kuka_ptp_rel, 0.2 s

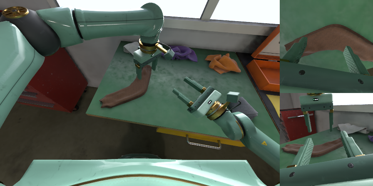R joints -15 54 -10 140 -165 0 -165, 409 -165 959, 73 68 5, 67 -73 16, 60. L joints 106 4 -96 79 128 -103 -34, 510 -32 933, 0 0 -100, -64 76 0, 80. Torso joints 259. Base. Head 0 57. Camera 169 0 1280, 54 0 -84, 0 -100 0

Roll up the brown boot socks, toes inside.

R: PTP_REL {A1 -0.04, A2 0.07, A3 0.06, A4 -0.10, A5 0.09, A6 -0.17, A7 0.09}
L: PTP_REL {A1 -0.02, A2 -0.14, A3 -0.01, A4 -0.20, A5 0.03, A6 -0.04, A7 -0.04}
SET_base({forward 11.7, left 50.5, turn_left -0.03})
